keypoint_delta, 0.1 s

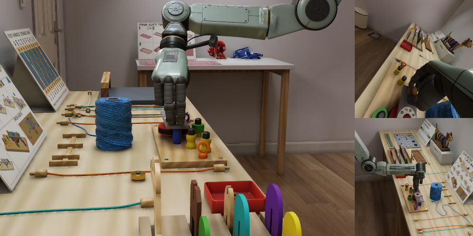R 1 236 1104, 1 100 1, -14 1 -99, 18, tips 18 37 148, 32 75 149, 8 74 149, -13 50 68. Camera 318, 0 21 98, 100 -1 0

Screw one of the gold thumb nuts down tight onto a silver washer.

R501500500505501480494501515t504525492i498489496m500490496r500501499
